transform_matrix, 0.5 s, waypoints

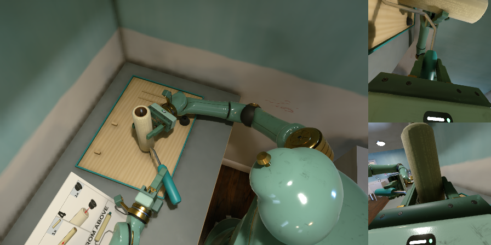R 588 -101 164, 14 96 26, 99 -14 -1, 57. L 443 -11 150, 7 -100 0, 0 0 100, 31. Base. Camera 271 217 911, 24 -48 -84, -86 -51 5
right matrix: -0.032 0.989 0.141 0.588 -0.255 -0.145 0.956 -0.101 0.967 -0.006 0.257 0.164; gripper: 0.057
left matrix: 0.998 0.000 0.066 0.443 0.066 -0.002 -0.998 -0.011 0.000 1.000 -0.002 0.150; gripper: 0.031
base: 0.000 0.000 0.000

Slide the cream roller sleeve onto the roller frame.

right matrix: -0.032 0.990 0.140 0.588 -0.255 -0.144 0.956 -0.101 0.966 -0.005 0.257 0.164; gripper: 0.047
left matrix: 0.998 -0.004 0.063 0.443 0.063 -0.005 -0.998 -0.011 0.004 1.000 -0.005 0.151; gripper: 0.021
